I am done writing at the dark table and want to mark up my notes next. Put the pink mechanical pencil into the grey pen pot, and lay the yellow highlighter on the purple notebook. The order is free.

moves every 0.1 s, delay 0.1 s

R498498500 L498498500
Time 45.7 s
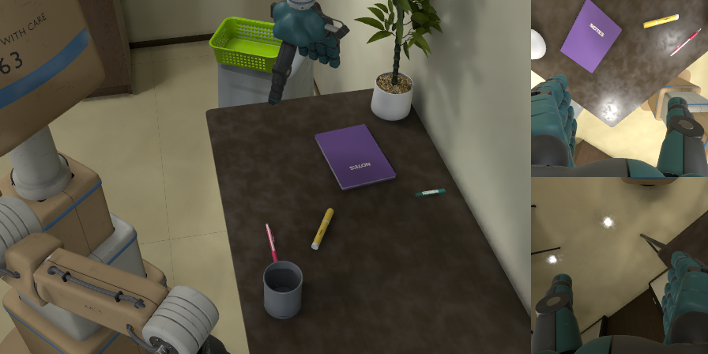C546 R472735348500600500557500582156t500404681i543593684m514593684r486593684l457593684e399675389 L516714538500600500443500418156t500597680i543407683m514407683r486407683l457407683e463657601

hold
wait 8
R497501501 L498500501
R497508501e504504500 L498507501e502517495
R498517500e505512500 L498516500e502525495
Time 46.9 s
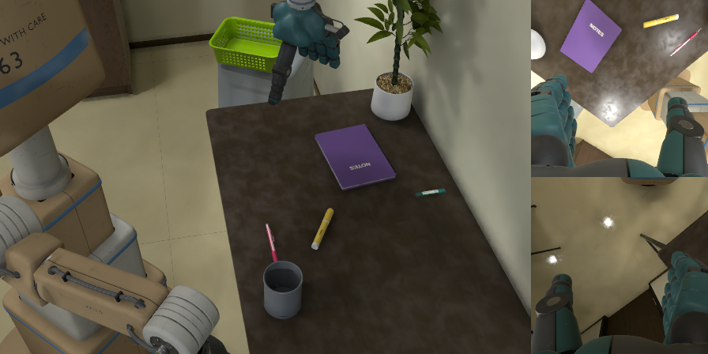C546 R472735348499600500557501582156t500404681i543593684m514593684r486593684l457593684e399675389 L516714538500600500443500418156t500597680i543407683m514407683r486407683l457407683e463658601

R498522500e505517500 L498520500e502530495
R499518500e505516500 L499518500e503527495
R498513501e504513499 L498513501e503522496
R498506500e504505499 L498506501
Re505497500
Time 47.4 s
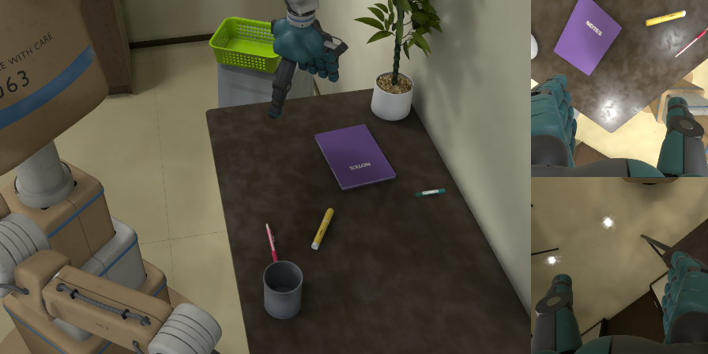C546 R472745348499600500557501582156t500404681i543593684m514593684r486593684l457593684e399686389 L516725538499600500443500418156t500597680i543407683m514407683r486407683l457407683e463668601

R498498500
hold
hold
L498499499500499500500t500498500i500502500m500502500r500502500l500502500
L499500498500498500500t500497502
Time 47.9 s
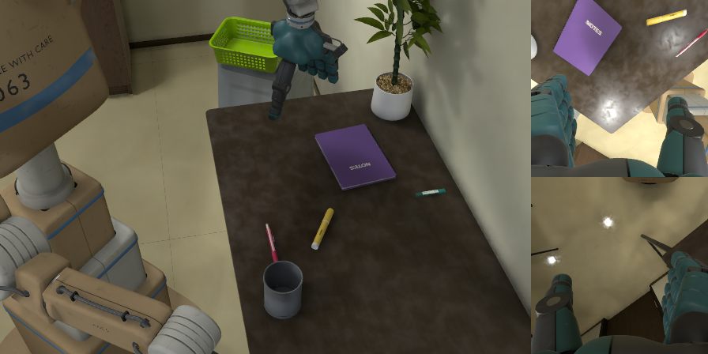C546 R471746348499600500557501582156t500404681i543593684m514593684r486593684l457593684e399686389 L516725538500600500443500418156t500597680i543407683m514407683r486407683l457407683e463668602

L500501497500497500500t500489505i500505502m500505502r500505502l500505502
L500502496500496499500t500496500i500504500m500504500r500504500l500504500
L501504494500494499500i500504500m500504500r500504500l500504500
L501506492501492500500t500498497
L502508490501490500500t500497498i500503499m500503499r500503499l500503499
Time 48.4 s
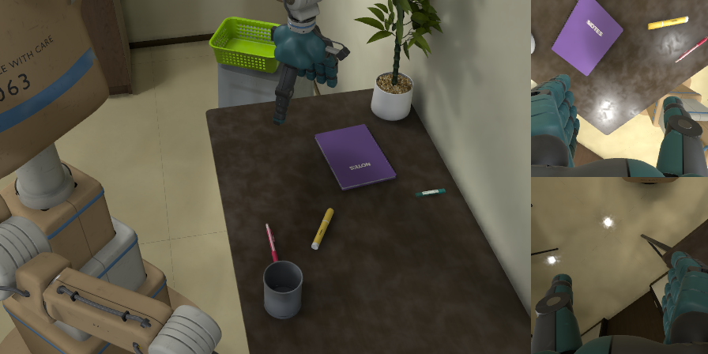C546 R472746348499600500557501582156t500404681i543593684m514593684r486593684l457593684e399686389 L517727536500600500449500414152t500590683i543412684m514412684r486412684l457412684e464673598

L503509488501488500500t500496499i500504500m500504500r500504500l500504500
L503511486501486500500t500497499i500504500m500504500r500504500l500504500
L503512484501485499500t500497499i500505500m500505500r500505500l500505500
L504513483501484499500t500497500
L505513481500483500500t500494500i500506500m500506500r500506500l500506500
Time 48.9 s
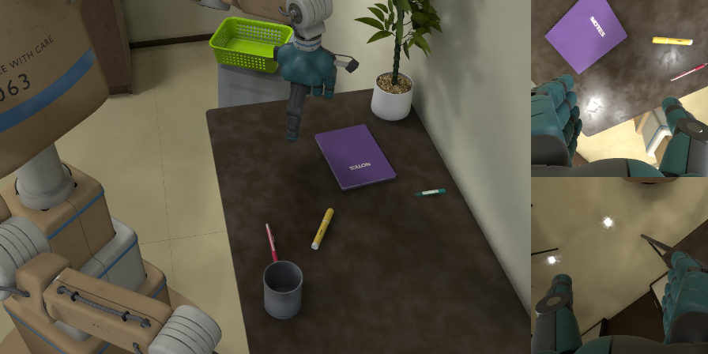C546 R472746348499600500557501582156t500404681i543593684m514593684r486593684l457593684e399687389 L519734529499600501471501404142t500586681i543417684m514417684r486417684l457417684e465688586

L505513480500482500500t500496500
L505513481501482499500t500494500i500506500m500506500r500506500l500506500
L504513481501482499500
L504512481501482500500t500494500i500506500m500506500r500506500l500506500
L505511480501482500500t500491500
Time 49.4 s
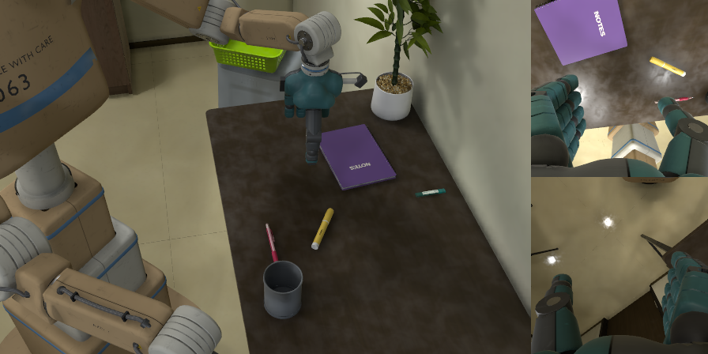C546 R472746348499600500557501582156t500404681i543593684m514593684r486593684l457593684e399687389 L523742518498600502506502400128t500579681i543425684m514425684r486425684l457425684e465699571

L506511479501482499500t500494500i500506500m500506500r500506500l500506500
L505512480501482499500
L505511481501482499500t500495500i500506500m500506500r500506500l500506500
L505510481501482499500t500496500
L505509480501482499500t500494500i500506500m500506500r500506500l500506500
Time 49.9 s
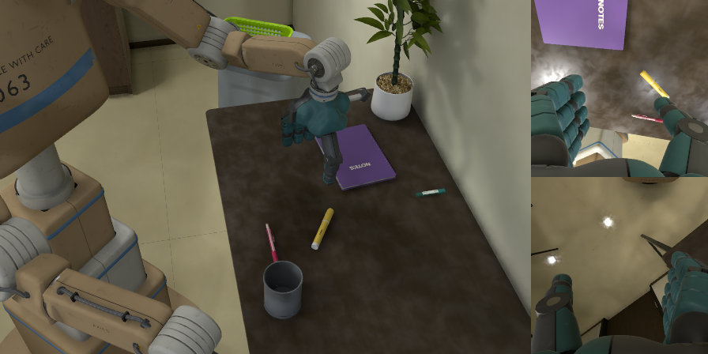C546 R472746348499600500557501582156t500404681i543593684m514593684r486593684l457593684e399687389 L526750507496600503540504409115t500572681i543432684m514432684r486432684l457432684e466705555

L505509479500482499500t500491500
L505508479500483499500t500494500i500506500m500506500r500506500l500506500
L505507479501483500500t500491500
L505506479501482500500t500494500i500506500m500506500r500506500l500506500
L504505481501483499500t500496500
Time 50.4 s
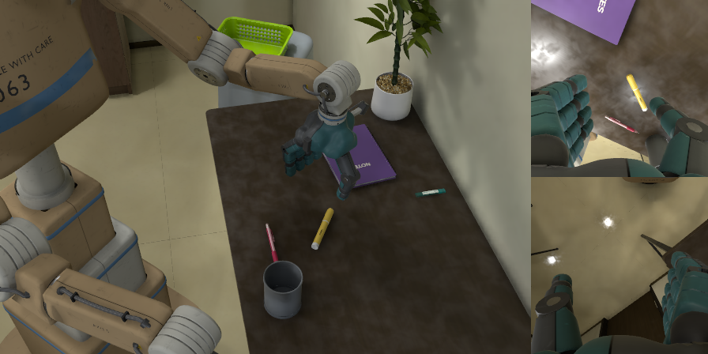C546 R472746348499600500557501582156t500404681i543593684m514593684r486593684l457593684e399687389 L530756496495600503569506428099t500564681i543439684m514439684r486439684l457439684e467706542

L503505484501485499500t500496500i500507500m500507500r500507500l500507500
L503504485500487499500t500496500i500505500m500505500r500505500l500505500
L503503487500488499500t500493500i500505500m500505500r500505500l500505500
L501502488500490500500t500490500i500505500m500505500r500505500l500505500
L501501489500492500500t500494500i500505500m500505500r500505500l500505500
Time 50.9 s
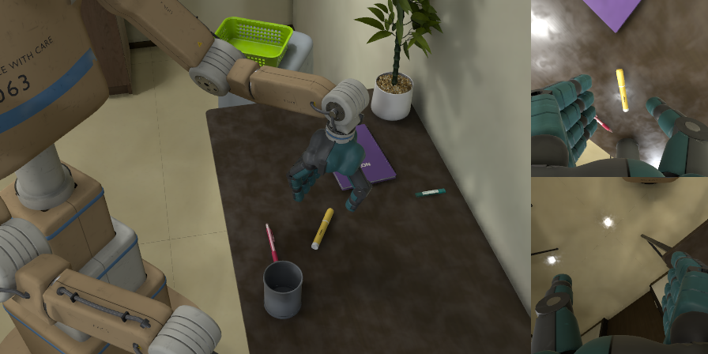C546 R472746348499600500557501582156t500404681i543593684m514593684r486593684l457593684e399687389 L533760487494600503587507451086t500558681i543447684m514447684r486447684l457447684e469705532

L501501491500493499500t500496500i500505500m500505500r500505500l500505500
L501500493500494499500t500495500i500505500m500505500r500505500l500505500
L500499496i500505500m500505500r500505500l500505500
L499499498500498500500t500495500i500505500m500505500r500505500l500505500
Lt500495500i500505500m500505500r500505500l500505500
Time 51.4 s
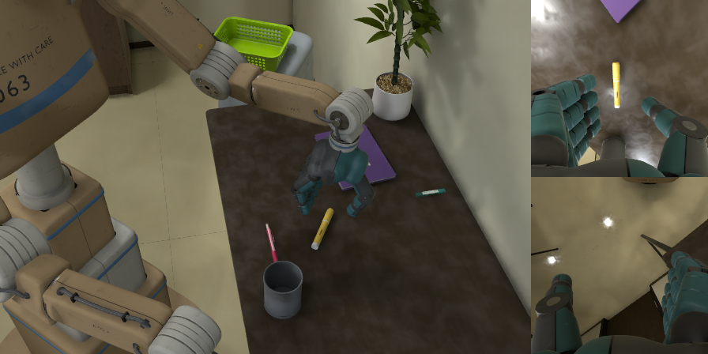C546 R472746348499600500557501582156t500404681i543593684m514593684r486593684l457593684e399687389 L534761482494600503592507461072t500551681i543453684m514453684r486453684l457453684e470703528

Lt500495500
Lt500496499
Lt500491498i500504499m500504499r500504499l500504499
Lt500498500i500501500m500501500r500501500l500501500
Lt500499500
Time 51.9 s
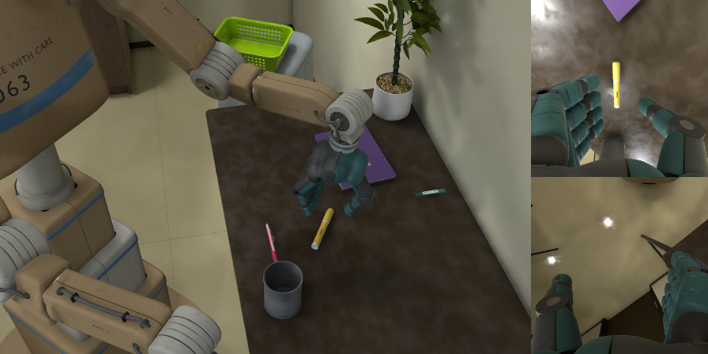C546 R472746348499600500557501582156t500404681i543593684m514593684r486593684l457593684e399687389 L534761482494600503592507462059t500544680i543459683m514459683r486459683l457459683e470703528

L498497501i500499500m500499500r500499500l500499500
L498496501
hold
hold
L497500500t500499500i500501500m500501500r500501500l500501500
L496502501500500499500t500498500
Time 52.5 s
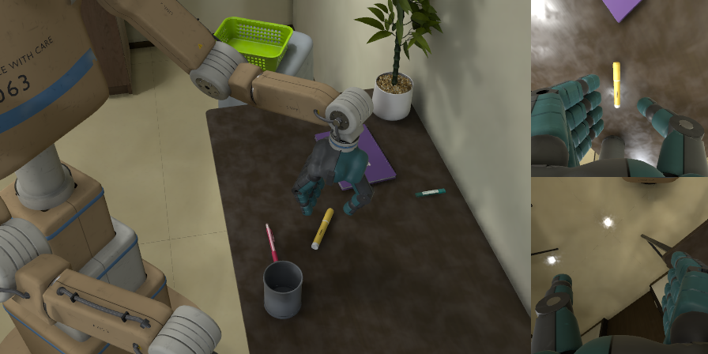C546 R472746348499600500557501582156t500404681i543593684m514593684r486593684l457593684e399687389 L534761482494600503592507462059t500544680i543459683m514459683r486459683l457459683e470703528

L495506501t500491499i500504500m500504500r500504500l500504500
L494509501499500498500t500495500i500505500m500505500r500505500l500505500
L494511501t500499500i500501500m500501500r500501500l500501500
L494513502499501498500t500495500i500503500m500503500r500503500l500503500
L495515502499501497500t500499500
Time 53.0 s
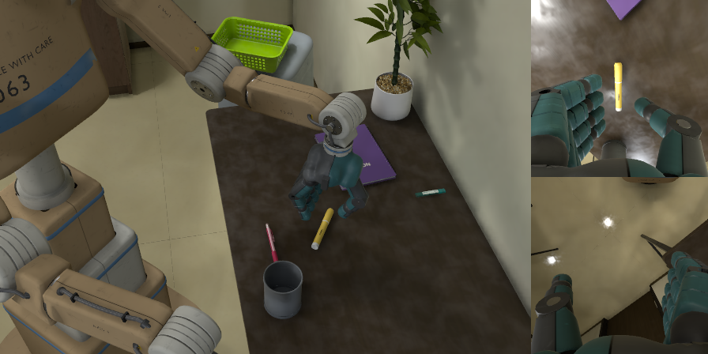C546 R471746348499600500557500582156t500404681i543593684m514593684r486593684l457593684e399687389 L532765482496600502593505462051t500539680i543462684m514462684r486462684l457462684e466706529

L495517502t500498500i500501500m500501500r500501500l500501500
L495516501499500498500t500490498i500505499m500505499r500505499l500505499
L497513501499500498500t500496500i500505500m500505500r500505500l500505500
L498509500t500496500
L498505499500500499500t500499501i500504500m500504500r500504500l500504500
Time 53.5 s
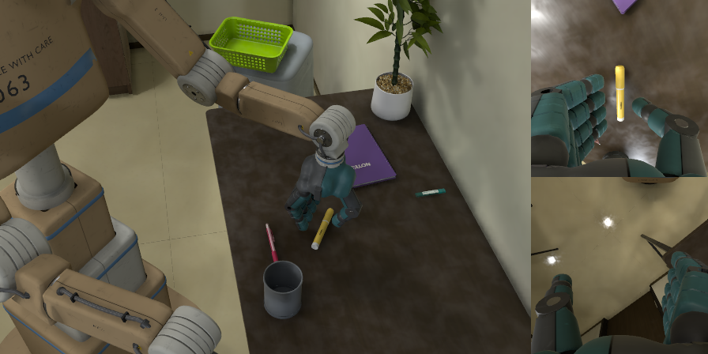C546 R472746348499600500557500582156t500404681i543593684m514593684r486593684l457593684e399687389 L530775483499600500592501461041t500534679i543466683m514466683r486466683l457466683e462710531

Lt500497500i500501500m500501500r500501500l500501500
Lt500499501i500502500m500502500r500502500l500502500
Lt500497500
Lt500493498i500504499m500504499r500504499l500504499
L499499501t500501500i500501500m500501500r500501500l500501500
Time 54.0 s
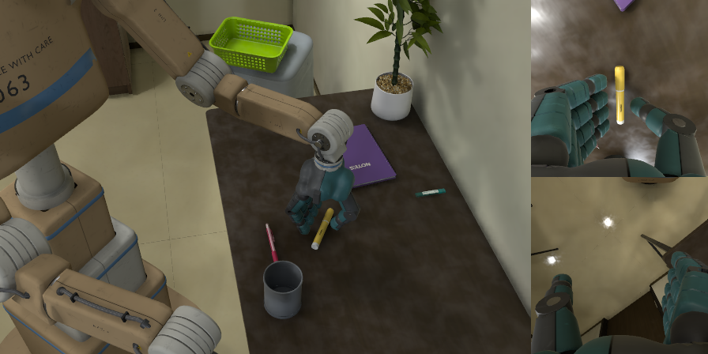C546 R472746348499600500557500582156t500404681i543593684m514593684r486593684l457593684e399687389 L530777483500600500592500461035t500532680i543470683m514470683r486470683l457470683e461710530

L499500500
L499501500
L499503500t500502501
L498506500
L499507499
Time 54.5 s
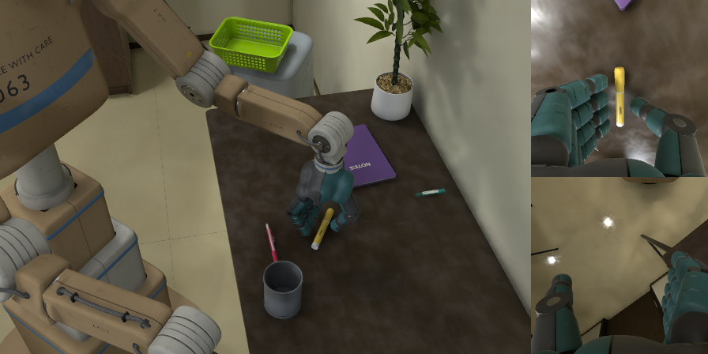C546 R472746348499600500557500582156t500404681i543593684m514593684r486593684l457593684e399687389 L530779483500600500592500461035t500532680i543471683m514471683r486471683l457471683e461710530

L499507500
L499504500
L499502500
hold
hold
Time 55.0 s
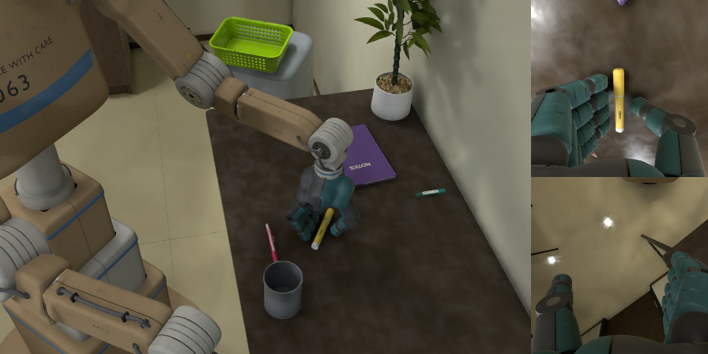C546 R471746348499600500557500582156t500404681i543593684m514593684r486593684l457593684e399687389 L531782482500600500592500461035t500532680i543471683m514471683r486471683l457471683e461710529

Lt500497500i500502500m500502500r500502500l500502500
Lt500495500i500504500m500504500r500504500l500504500
Li500504500m500504500r500504500l500504500
Lt500495500i500504500m500504500r500504500l500504500
Lt500495500i500504500m500504500r500504500l500504500
Lt500495500i500504500m500504500r500504500l500504500
Lt500495500i500504500m500504500r500504500l500504500
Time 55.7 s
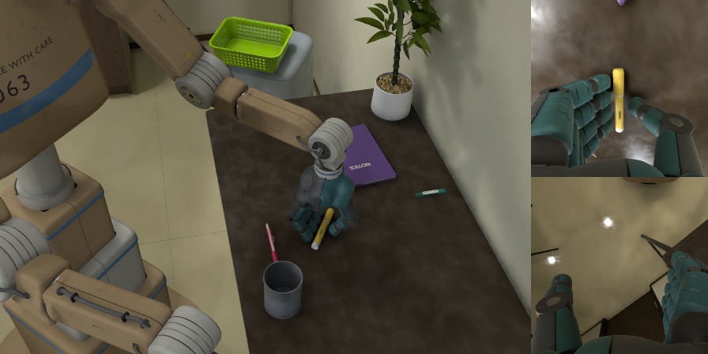C546 R472746348499600500557500582156t500404681i543593684m514593684r486593684l457593684e399687389 L531782482500600500592500461025t500527680i543476683m514476683r486476683l457476683e461710529

Lt500495500i500504500m500504500r500504500l500504500
Lt500495500i500504500m500504500r500504500l500504500
Lt500495500i500504500m500504500r500504500l500504500
Lt500495500i500504500m500504500r500504500l500504500
Lt500495500i500504500m500504500r500504500l500504500
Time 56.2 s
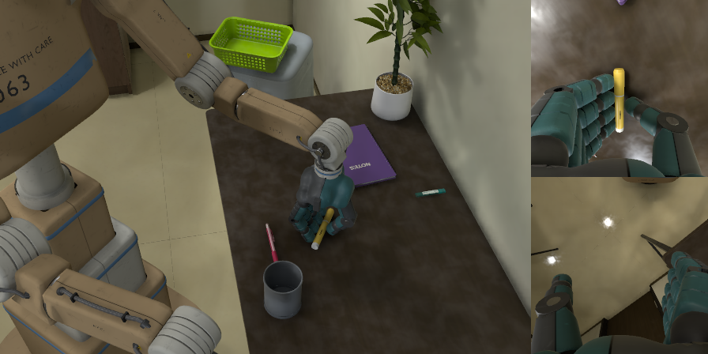C546 R472746348499600500557500582156t500404681i543593684m514593684r486593684l457593684e399687389 L531782482500600500592500461014t500521680i543482683m514482683r486482683l457482683e461710529

Lt500499500i500504500m500504500r500504500l500504500
Lt500501500i500499500m500505500r500499500l500499500
Lt500497499i500500499m500500499r500500499l500500499
R498498501 Lt500494498i500501499m500501499r500501499l500501499
hold
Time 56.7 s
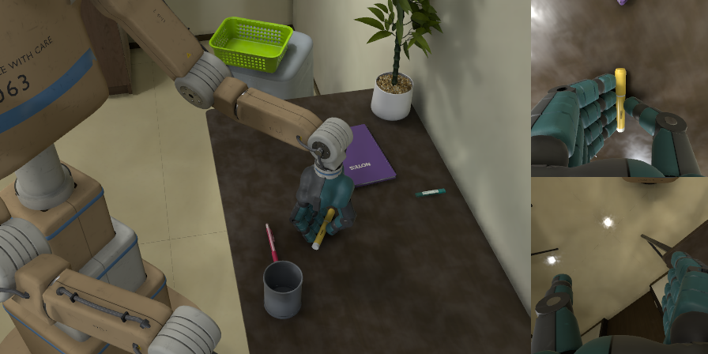C546 R471746348499600500557500582156t500404681i543593684m514593684r486593684l457593684e399687389 L531782483500600500592500461011t500521681i543484684m514484684r486484684l457484684e461710529

hold
L498497501
L498496501
L499492500500499500500
L499489500500498500500
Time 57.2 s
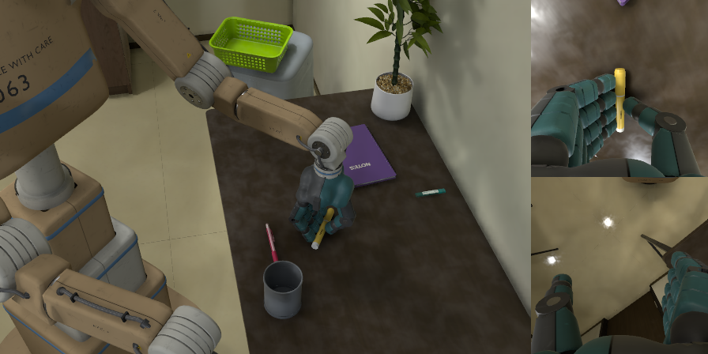C546 R471746348499600500557501582156t500404681i543593684m514593684r486593684l457593684e399687389 L530782483500600500592500461010t500519680i543484683m514484683r486484683l457484683e461711529

L500486501500498499500
L500485502500497500500t500497499i500501500m500501500r500501500l500501500
L501484504500497500500t500500501i500501501m500501501r500501501l500501501
L502483507500497500500t500498501i500503501m500503501r500503501l500503501
L503482512500496500500i500504501m500504501r500504501l500504501
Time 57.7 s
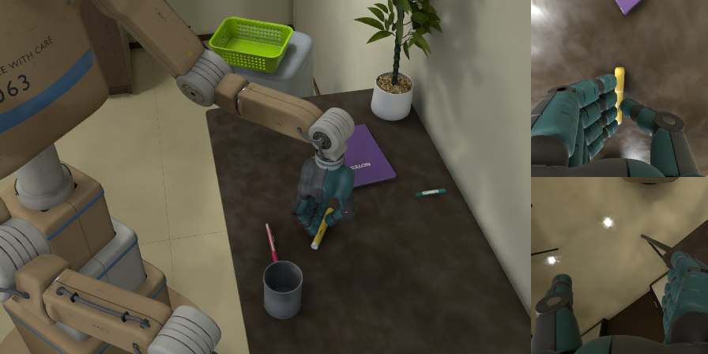C546 R471746348499600500557500582156t500404681i543593684m514593684r486593684l457593684e399687389 L531775484501600500594500466004t500515679i543485683m514485683r486485683l457485683e462710531

L505482517500495500500t500497501i500505500m500505500r500505500l500505500
L504488513t500496501i500506500m500506500r500506500l500506500
L501495506t500498499i500501499m500501499r500501499l500501499
L499498501t500495498i500502499m500502499r500502499l500502499
Lt500492497i500503499m500503499r500503499l500503499
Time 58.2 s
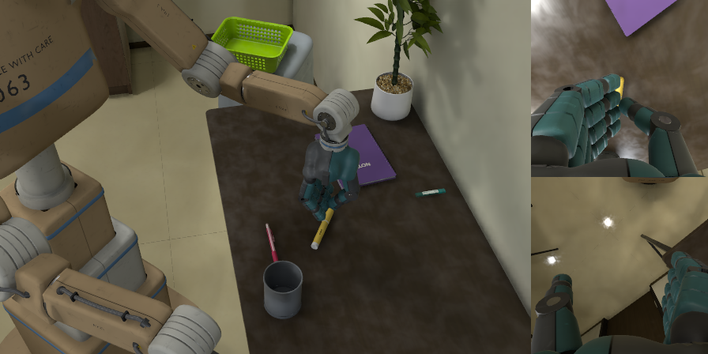C546 R471746348499600500557501582156t500404681i543593684m514593684r486593684l457593684e399687389 L534769490501600500596499471000t500512680i543491684m514491684r486491684l457491684e464709536

L498498500
L498498499t500497499i500501500m500501500r500501500l500501500
L497498498t500502500i500498500m500498500r500498500l500498500
L497498496500501500500t500510501i500491500m500492500r500492500l500491500
L496498494t500505501i500497500m500497500r500497500l500497500
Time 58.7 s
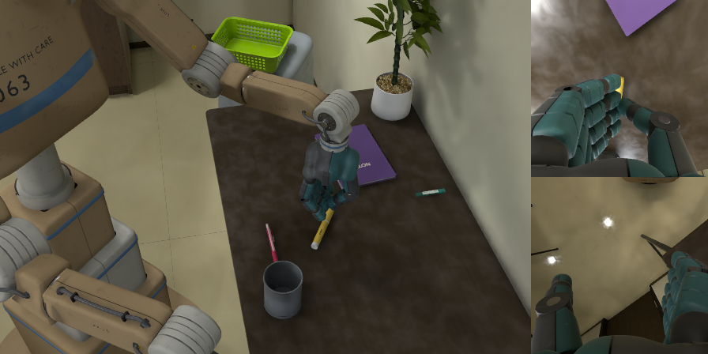C546 R472746348499600500557501582156t500404681i543593684m514593684r486593684l457593684e399687389 L533769489501600500596500471000t500510680i543492683m514492683r486492683l457492683e464709536

L496499493500502500500t500509501i500493500m500493500r500493500l500493500
L496500493500503500500t500504500i500498500m500498500r500498500l500498500
L496500493500503500500t500508500i500493500m500493500r500493500l500493500
L496501493500503500500t500503500i500498500m500498500r500498500l500498500
L495502493500503500500t500507500i500493500m500493500r500493500l500493500
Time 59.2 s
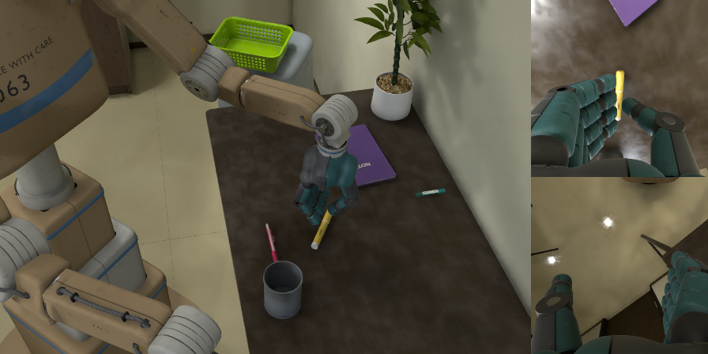C546 R471746348499600500557501582156t500404681i543593684m514593684r486593684l457593684e399687389 L532770486500600500594500467008t500518680i543484683m514484683r486484683l457484683e463709533

L495504495500503500500t500503500i500498500m500498500r500498500l500498500
L496506497500503500500t500508500i500493500m500493500r500493500l500493500
L497507498500503500500t500509500i500492500m500492500r500492500l500492500
L498507498
L499508498
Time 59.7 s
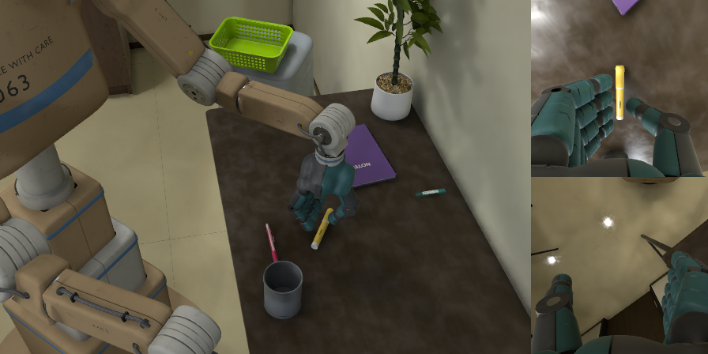C546 R471746348499600500557500582156t500404681i543593684m514593684r486593684l457593684e399687389 L530773483500600500592501461024t500526680i543476683m514476683r486476683l457476683e462710531

L498509499
L497510500
L497510501
L498508500
L499506500
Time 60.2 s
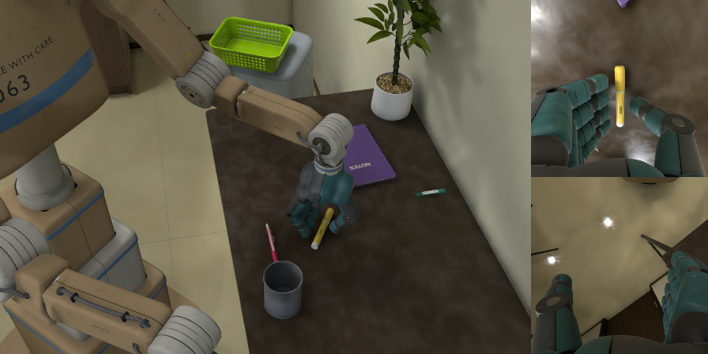C546 R471746348499600500557500582156t500404681i543593684m514593684r486593684l457593684e399687389 L530780482499600500592501461033t500531680i543472683m514472683r486472683l457472683e461710529

L499504500
L499503500
L498502500
L498502501
hold
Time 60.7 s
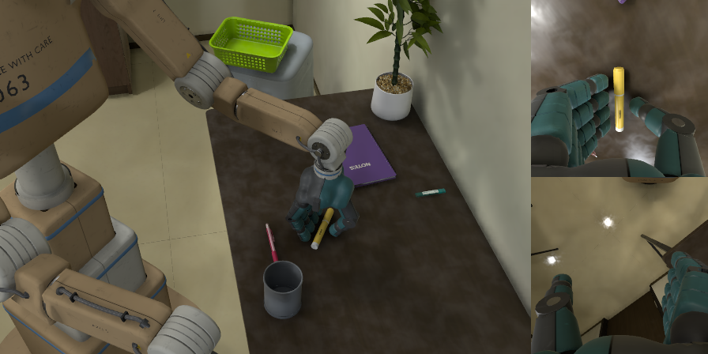C546 R471746348499600500557500582156t500404681i543593684m514593684r486593684l457593684e399687389 L530782482500600500592500461033t500530680i543472683m514472683r486472683l457472683e461710529

L497503501t500502501
hold
R498498501
hold
L498502501t500499501i500502500m500502500r500502500l500502500
L498500501t500499500i500501500m500501500r500501500l500501500
L497499501
L497498502t500498500
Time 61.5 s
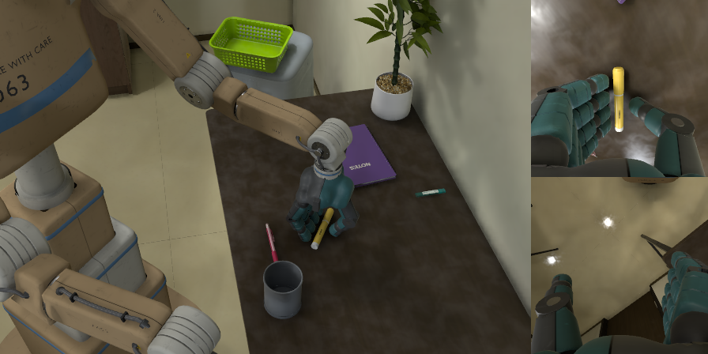C546 R471746348499600500557500582156t500404681i543593684m514593684r486593684l457593684e399687389 L531782482500600500592500461031t500530680i543473683m514473683r486473683l457473683e461711529

hold
hold
Li500501500m500501500r500501500l500501500
hold
hold
Lt500499500i500501500m500501500r500501500l500501500
hold
hold
Lt500499500
hold
hold
Lt500499500
hold
hold
Li500501500m500501500r500501500l500501500
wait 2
Lt500499500
hold
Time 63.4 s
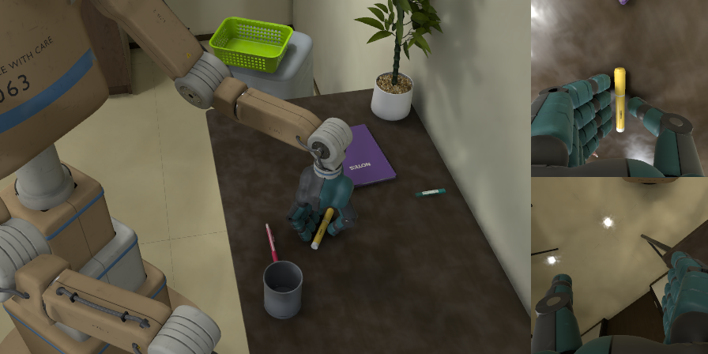C546 R471746348499600500557500582156t500404681i543593684m514593684r486593684l457593684e398687389 L530782483500600500592500461026t500527680i543475683m514475683r486475683l457475683e461711529

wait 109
L499497500t500501500
Lt500496500i500504500m500504500r500504500l500504500
hold
Li500504500m500504500r500504500l500504500
Lt500496500i500504500m500504500r500504500l500504500
Lt500496500i500504500m500504500r500504500l500504500
Li500504500m500504500r500504500l500504500
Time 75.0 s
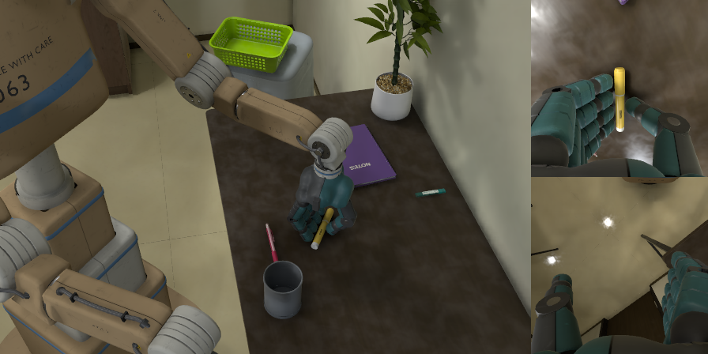C546 R471746348499600500557500582156t500404681i543593684m514593684r486593684l457593684e398687389 L530782483500600500592500461017t500523680i543480683m514480683r486480683l457480683e461711529

Lt500496500i500504500m500504500r500504500l500504500
Li500504500m500504500r500504500l500504500
Lt500499500i500504500m500504500r500504500l500504500
Lt500501500i500499500m500504500r500501500l500499500
Lt500499500i500499500m500499500l500499500
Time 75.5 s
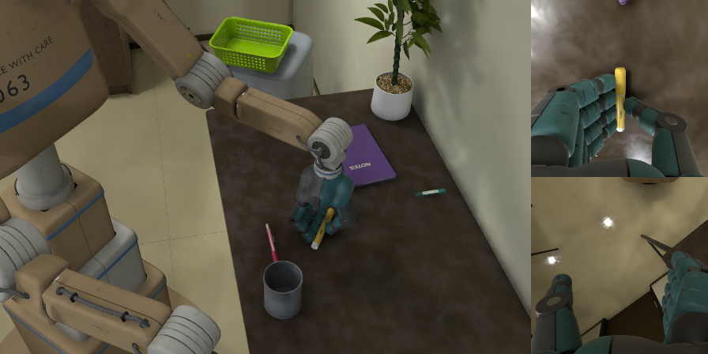C546 R471746348499600500557500582156t500404681i543593684m514593684r486593684l457593684e398687389 L530782483500600500592500461010t500520680i543485683m514485683r486485683l457485683e461711529

Lt500497499i500499500m500499500l500499500
Lm500501500
Li500501500m500501500l500501500
hold
Lt500498500
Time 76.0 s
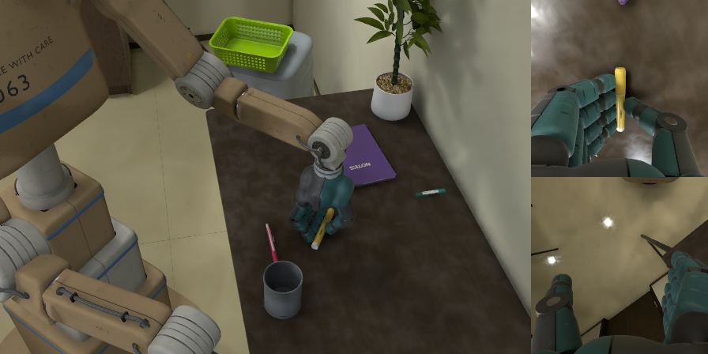C546 R471746348499600500557500582156t500404681i543593684m514593684r486593684l457593684e398687389 L530782483500600500592500461010t500520680i543484684m514484684r486484684l457484684e461711529

hold
hold
L498497500
hold
L499496500
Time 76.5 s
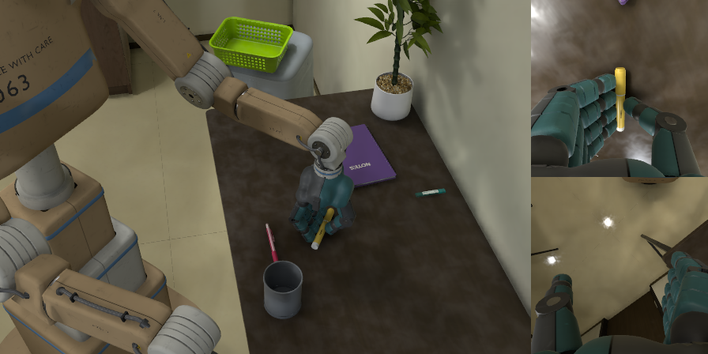C546 R471746348499600500557500582156t500404681i543593684m514593684r486593684l457593684e398687389 L530782483500600500592500461010t500520680i543484684m514484684r486484684l457484684e461711529

L499494500t500498499i500502499
L499493500r500501500
L499494500i500501500m500501500l500501500
L498495501r500501500
L498495501t500497501i500504500m500504500r500504500l500504500
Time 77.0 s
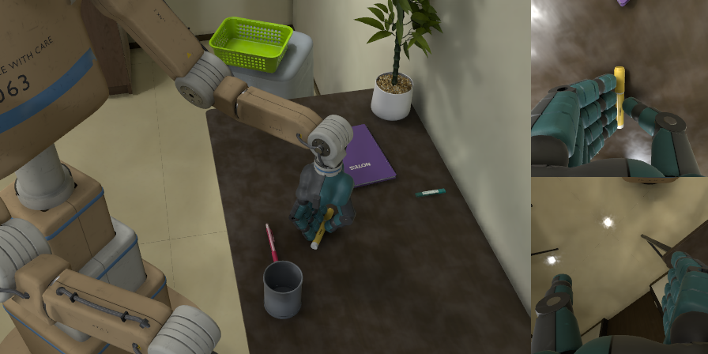C546 R471746348499600500557500582156t500404681i543593684m514593684r486593684l457593684e398687389 L530780482500600500592500461007t500518680i543485683m514485683r486485683l457485683e461710529

L499496500i500505500m500505500r500505500l500505500
Lt500497501i500505500m500505500r500505500l500505500
Lt500495500i500505500m500505500r500505500l500505500
Lt500495500
Lt500498499i500501500m500501500r500501500l500501500
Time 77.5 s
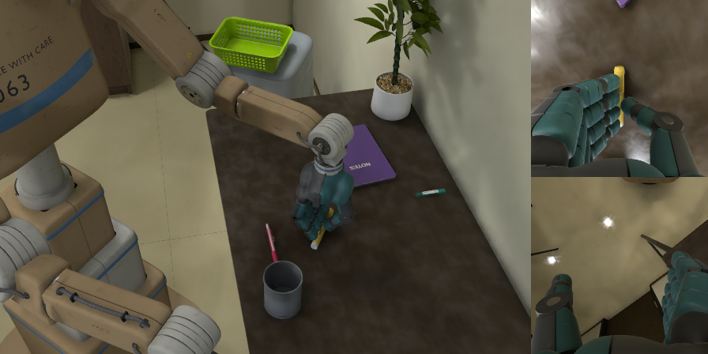C546 R471746348499600500557500582156t500404681i543593684m514593684r486593684l457593684e398687389 L530779482500600500592500461000t500515681i543490683m514490683r486490683l457490683e461710529

Lt500497499i500501500m500501500r500501500l500501500
hold
Lt500502501i500497501m500497501r500497501l500497501
Lt500518506i500478506m500478506r500478506l500478506
Lt500548510i500454508m500454508r500454508l500454508
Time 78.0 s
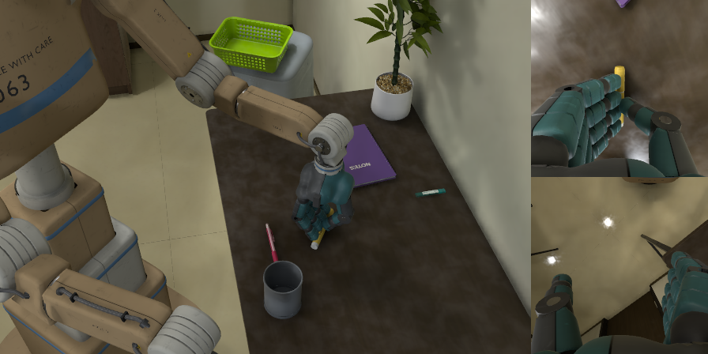C546 R471746348499600500557500582156t500404681i543593684m514593684r486593684l457593684e398687389 L530779482500600500592500461000t500512680i543492684m514492684r486492684l457492684e461710529

Lt500569504i500429502m500429502r500429502l500429502
Lt500564498i500444498m500444498r500444498l500444498
Lt500546494
Lt500528493i500477493m500477493r500477493l500477493
Lt500517494i500485495m500485495r500485495l500485495
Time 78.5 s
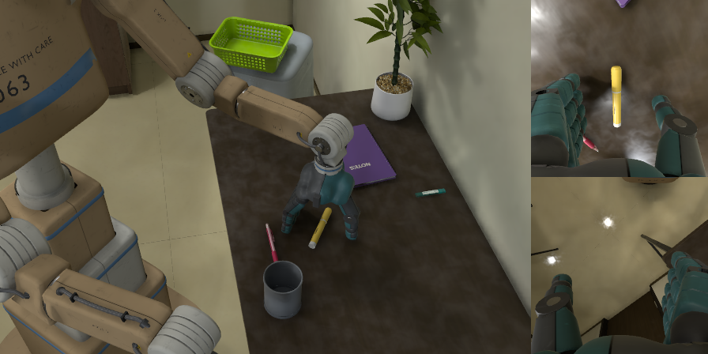C546 R471746348499600500557501582156t500404681i543593684m514593684r486593684l457593684e398687389 L530779482500600500592500461129t500577687i543422688m514422688r486422688l457422688e461710529

Lt500512495
Lt500505497i500497499m500497499r500497499l500497499
Lt500499500i500502500m500502500r500502500l500502500
Lt500500499i500502500m500502500r500502500l500502500
Lt500498500
Lt500491503i500503501m500503501r500503501l500503501
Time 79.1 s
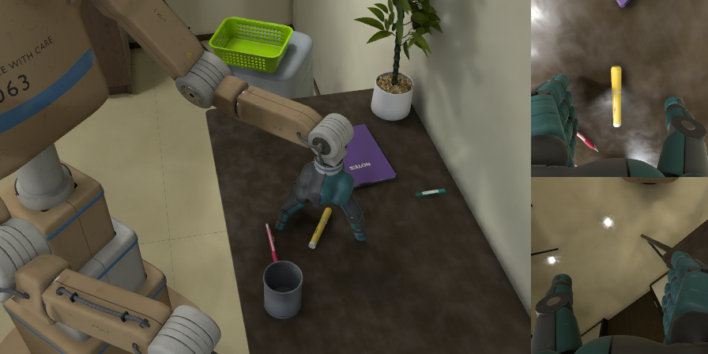C546 R471746348499600500557500582156t500404681i543593684m514593684r486593684l457593684e398687389 L530779482500600500592500461156t500592682i543410684m514410684r486410684l457410684e461710529

Lt500501500i500501500m500501500r500501500l500501500
Lt500495502i500503501m500503501r500503501l500503501
Lt500503497i500500499m500500499r500500499l500500499
Lt500500499i500499500m500499500r500499500l500499500
Lt500491503i500504501m500504501r500504501l500504501
Lt500500499i500502500m500502500r500502500l500502500
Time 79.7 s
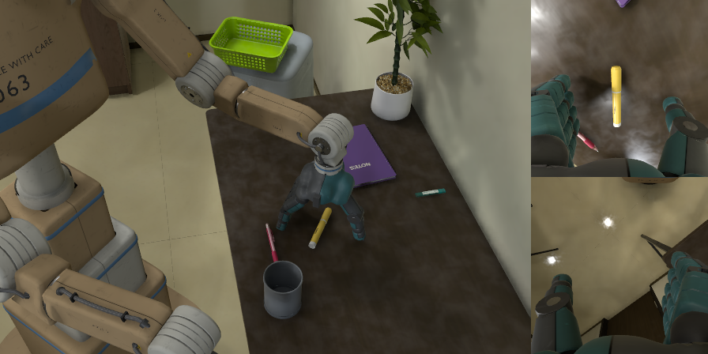C546 R471746348499600500557500582156t500404681i543593684m514593684r486593684l457593684e398687389 L530779482500600500592500461152t500589682i543411684m514411684r486411684l457411684e461710529

Lt500494502i500503501m500503501r500503501l500503501
Lt500504497i500499499m500499499r500499499l500499499
Lt500501500i500499500m500499500r500499500l500499500
Lt500493502i500503501m500503501r500503501l500503501
Lt500502499i500499499m500499499r500499499l500499499
Lt500495501i500502500m500502500r500502500l500502500
Lt500490502i500503501m500503501r500503501l500503501
